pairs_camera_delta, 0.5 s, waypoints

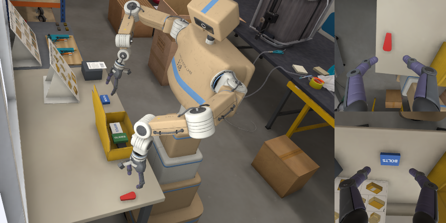R -336 -140 1729, -44 76 49, 40 65 -65, 91, tips 0 -55 146, 0 53 147. L -142 288 1253, -21 75 62, -55 -62 57, 59, tips 0 38 146, 0 -37 146. Base. Camera 1942, 21 -75 -62

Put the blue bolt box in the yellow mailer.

R: position x=+0 y=+0 z=+0 grip=+1 thumb thumb_x=+0 thumb_y=+0 thumb_z=+0 index index_x=+0 index_y=+0 index_z=+0 | L: position x=-10 y=+18 z=-2 rotation rx=-1.8 ry=+6.4 rz=+5.9 grip=+1 thumb thumb_x=+0 thumb_y=+0 thumb_z=+0 index index_x=+0 index_y=+0 index_z=+0 | base forward=+0 left=+0 turn_left=+0.0
